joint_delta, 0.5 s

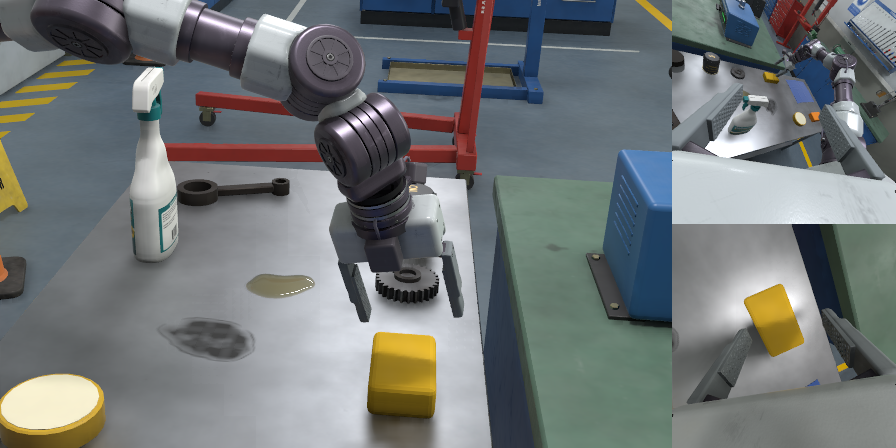R joints -25 109 -13 56 -38 41 -135, 397 -753 110, 36 0 -93, 58 -79 22, 95. L joints 107 36 -51 142 -49 -1 -20, 320 -84 451, 15 -94 -29, -91 -25 33, 104. Torso joints 655. Camera -240 -1372 601, 59 70 -41, 77 -64 3

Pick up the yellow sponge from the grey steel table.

R463477519511531475512500 L500499499499500499500500
